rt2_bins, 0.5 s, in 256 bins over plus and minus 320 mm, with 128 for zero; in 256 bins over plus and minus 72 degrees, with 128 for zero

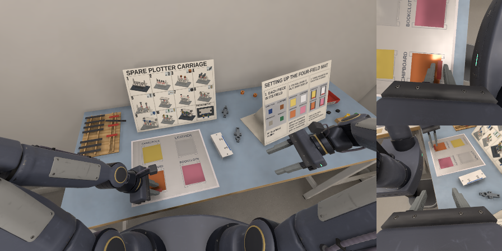R 295 -306 170, -1 73 -68, 100 0 -1, 65. L 275 108 26, 13 -40 -91, -98 -17 -6, 20. Base. Head -3 50. Camera 49 -5 664, 64 -3 -77, -5 -100 0

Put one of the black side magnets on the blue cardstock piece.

0 128 128 128 128 128 128 105 147 160 138 139 131 128 208 128 128 128 128 128
